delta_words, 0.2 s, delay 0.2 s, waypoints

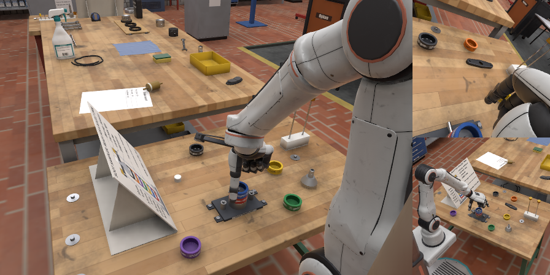R 122 613 708, 0 100 0, 34 0 94, 98, tips 21 -14 175, 21 148 176, 9 62 105, -14 57 94, -30 56 85. Base. Camera 725, 2 55 84, 100 -3 0

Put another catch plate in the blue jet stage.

R right 0 tipaway 0 close 13t500510502i500495502m500500500r500500499l500500499 B500500500
